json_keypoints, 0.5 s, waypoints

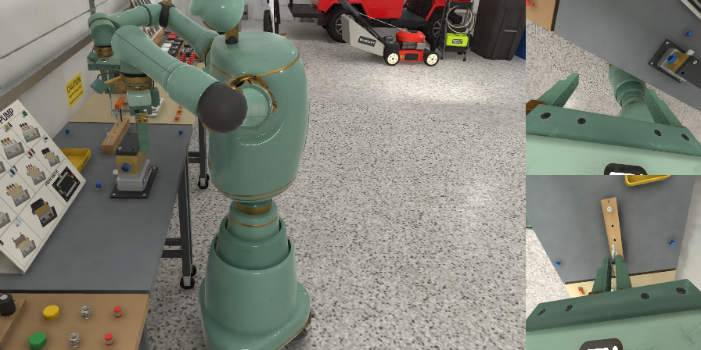R 455 -301 1050, 0 1 -100, 99 -15 0, 9. L 350 271 1122, 0 0 -100, 5 -100 0, 110. Base. Camera 331 1276 1567, -24 -84 -49, -97 25 4
{"right": {"points": [454.9, -302.3, 1170.5, 441.1, -298.9, 1050.4, 469.8, -303.1, 1050.5]}, "left": {"points": [349.4, 271.1, 1242.2, 353.1, 205.9, 1122.4, 346.2, 335.7, 1122.0]}, "base": [0.0, 0.0, 0.000]}

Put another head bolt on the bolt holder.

{"right": {"points": [458.2, -310.4, 1117.2, 445.0, -307.1, 997.2, 471.5, -312.6, 997.2]}, "left": {"points": [349.5, 271.3, 1242.2, 353.2, 206.2, 1122.3, 346.2, 336.0, 1122.0]}, "base": [-0.1, -0.7, 0.000]}
